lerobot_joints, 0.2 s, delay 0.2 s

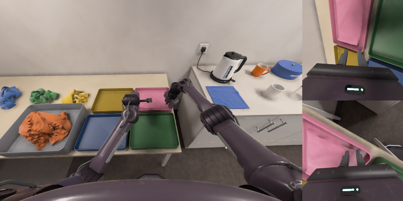R joints 57 6 -37 24 -57 -46 -51, 660 -135 34, 14 9 -99, -82 -55 -17, 21. L joints 12 4 -29 98 30 -74 -91, 590 94 147, 59 -1 -81, -81 1 -59, 30. Torso joints 815. Base. Head 0 50. Camera 134 0 721, 64 0 -77, 0 -100 0
{"right_j1.pos": 57.4, "right_j2.pos": 5.7, "right_j3.pos": -37.0, "right_j4.pos": 24.1, "right_j5.pos": -56.9, "right_j6.pos": -46.4, "right_j7.pos": -51.3, "right_grip.pos": 19, "left_j1.pos": 12.5, "left_j2.pos": 3.7, "left_j3.pos": -29.0, "left_j4.pos": 98.5, "left_j5.pos": 29.6, "left_j6.pos": -73.6, "left_j7.pos": -91.1, "left_grip.pos": 27, "t1.pos": 815.1, "forward.pos": 0.0, "left.pos": 0.0, "turn_left.pos": 0.0, "pan.pos": 0.1, "tilt.pos": 50.1}

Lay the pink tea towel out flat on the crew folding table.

{"right_j1.pos": 54.9, "right_j2.pos": 6.0, "right_j3.pos": -35.1, "right_j4.pos": 28.9, "right_j5.pos": -55.7, "right_j6.pos": -51.1, "right_j7.pos": -38.1, "right_grip.pos": 24, "left_j1.pos": 12.5, "left_j2.pos": 3.7, "left_j3.pos": -29.0, "left_j4.pos": 98.4, "left_j5.pos": 29.6, "left_j6.pos": -73.5, "left_j7.pos": -91.1, "left_grip.pos": 27, "t1.pos": 815.1, "forward.pos": -0.1, "left.pos": 0.1, "turn_left.pos": 0.0, "pan.pos": 0.0, "tilt.pos": 50.1}
